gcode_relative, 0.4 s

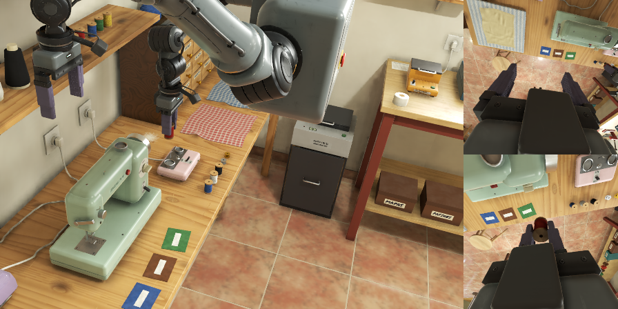R 374 -122 1119, 0 0 -100, 0 -100 0, 29. L 436 309 1412, 0 0 -100, 0 -100 0, 94. Base. Camera -129 1089 1940, 19 -80 -57, -95 -30 9

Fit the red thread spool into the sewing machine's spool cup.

T1 G91 G1 X25.9 Y11.6 Z-0.6 A0.0 B0.0 C0.0 S21.7
